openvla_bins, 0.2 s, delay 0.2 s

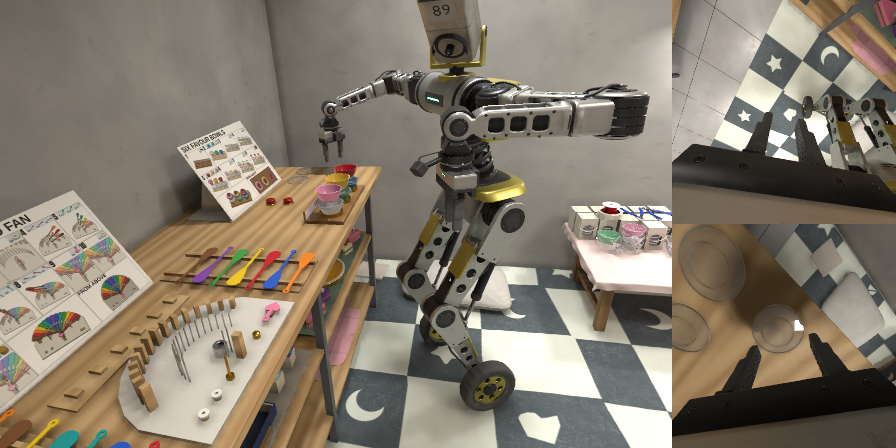R -9 -295 1764, 9 90 43, 75 -34 56, 68. L 255 -8 867, 9 90 43, -8 -42 90, 32. Base. Camera 552, -9 -90 -43

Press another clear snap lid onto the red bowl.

128 128 128 128 128 128 157 128 128 128 128 128 128 75 128 128 128
